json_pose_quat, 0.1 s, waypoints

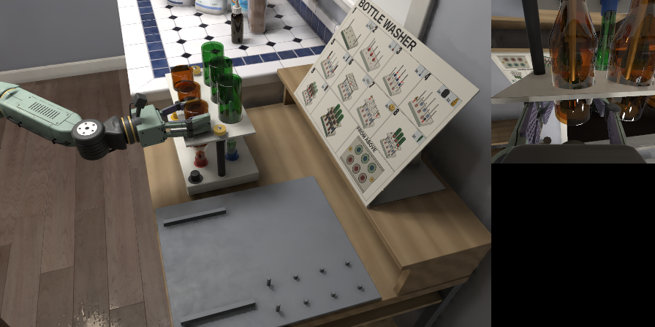R 802 157 998, 99 11 0, -11 99 0, 67. Base. Camera 689 -602 1582, 21 68 -70, 96 -28 1
{"arm": {"position": [0.802, 0.157, 0.998], "rotation": [0.707, -0.038, 0.705, 0.040], "gripper": 0.067}, "base": [0.000, 0.000, 0.000]}

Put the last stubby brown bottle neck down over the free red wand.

{"arm": {"position": [0.802, 0.157, 1.000], "rotation": [0.706, -0.042, 0.706, 0.035]}}
